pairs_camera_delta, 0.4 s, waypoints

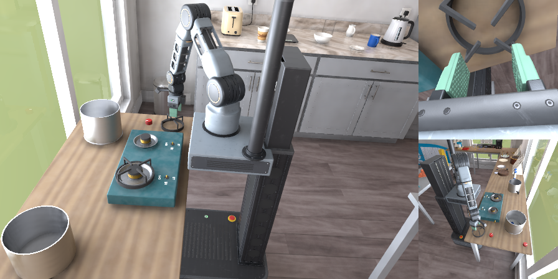R -172 -144 1584, -7 82 57, 21 -54 81, 57. Base. Camera 892, 8 -82 -57

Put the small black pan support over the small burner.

position x=-17 y=+21 z=+18 rotation rx=-0.1 ry=+0.2 rz=+0.3
